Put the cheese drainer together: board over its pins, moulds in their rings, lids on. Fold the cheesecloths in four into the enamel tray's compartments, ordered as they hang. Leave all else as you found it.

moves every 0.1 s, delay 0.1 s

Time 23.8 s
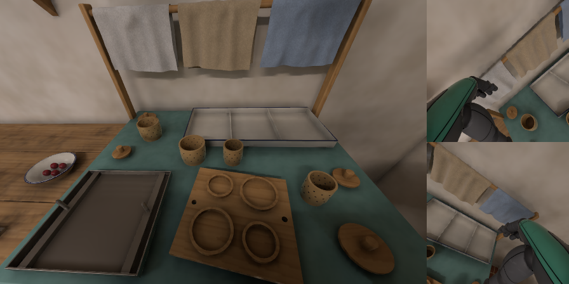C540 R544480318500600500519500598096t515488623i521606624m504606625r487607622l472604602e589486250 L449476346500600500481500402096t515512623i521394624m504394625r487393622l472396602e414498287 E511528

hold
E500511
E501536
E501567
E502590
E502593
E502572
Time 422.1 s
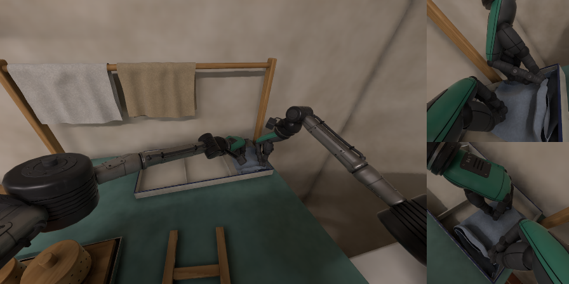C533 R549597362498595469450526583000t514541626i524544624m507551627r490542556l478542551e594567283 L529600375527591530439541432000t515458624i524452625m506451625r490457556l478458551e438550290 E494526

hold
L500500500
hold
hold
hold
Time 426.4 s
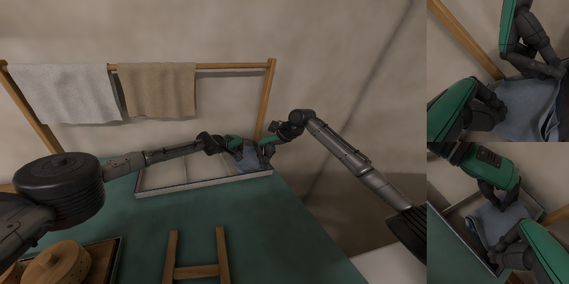C533 R550598359498595469450526583000t514541626i524545624m507551627r490542556l478542551e596568281 L528601379527591530439540432000t515458624i524451625m506451625r490457556l478458551e441550290 E494526

hold
hold
Rt502514496i499499500m499493497
Rt502506497i500504501m499498497r500499504l501498502
Rt501498498i500509501m500505498r500498508l501498506
Rt501494498i501511501m500507498r500499506l501498505
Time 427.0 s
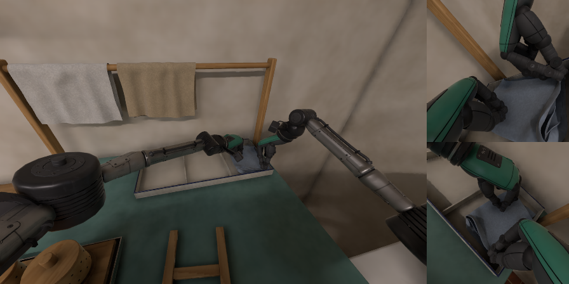C533 R550598359498595469450526583000t514541626i524547625m506553626r490542558l478541552e597568281 L528601379527591530439540432000t515458624i524451625m506451625r490457556l478458551e441550290 E494526

Rt501493499i500512501
Rm500505500r500500502l500500502
Ri499503500m500501500
Rr500500502l500500502
Rr500500502l500500502
R500500499
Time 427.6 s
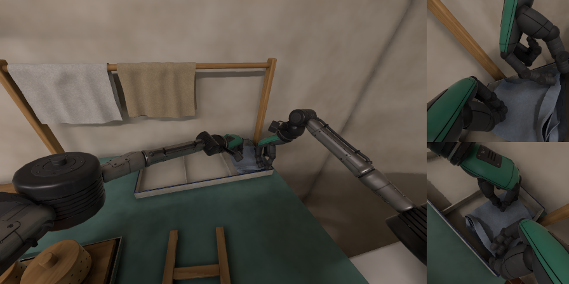C533 R550598359498595469450526583009t515535624i523559625m506559625r490541565l478539558e597568281 L528601379527591530439540432000t515458624i524451625m506451625r490457556l478458551e441550290 E494526

Rt500499501r500499501
R500500500
hold
R499499500499500499500
R499497499t500498500
R499495499499500499500
R499494499499500499500
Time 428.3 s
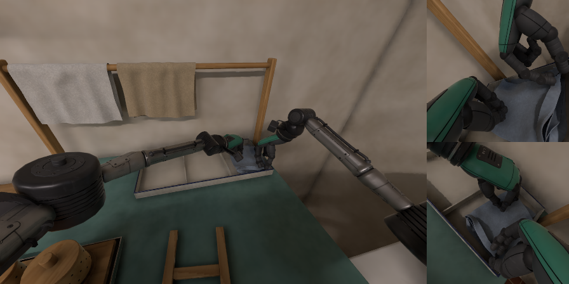C533 R550598359499595468450527582009t515535624i523559625m506559625r490540566l478539559e596568281 L528601379527591530439540432000t515458624i524451625m506451625r490457556l478458551e441550290 E494526

R499494498498500499500
R499494498498500499500
R499494497t500501500
R498494498499500499500
R498493498499500499500
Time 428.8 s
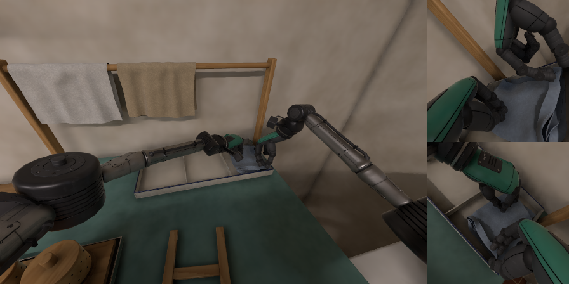C533 R549595358500594466451530582010t515534624i523559625m506559625r490540566l478539559e595567283 L528601379527591530439540432000t515458624i524451625m506451625r490457556l478458551e441550290 E494526

R498493499
R498493499
R497494500
R497494500
R497494500
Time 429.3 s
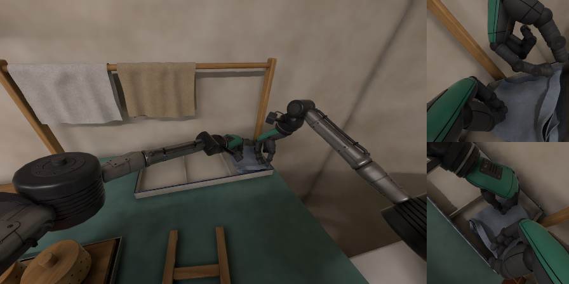C533 R548592357501594465451531582009t515535624i523559625m506559625r490540566l478539559e595566284 L528601379527591530439540432000t515458624i524451625m506451625r490457556l478458551e441550290 E494526

R497494500
R497495500
R499496500
hold
R500499500
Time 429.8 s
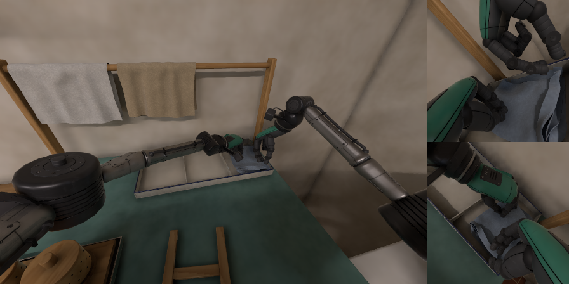C533 R547589357501594465451531581009t515535624i523559625m506559625r490540566l478539559e594565285 L528601379527591530439540432000t515458624i524451625m506451625r490457556l478458551e441550290 E494526

hold
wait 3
L500498499
R499499500 L499495499500499500500
R499498500 L498490498
R500497499 L497486497500499501500
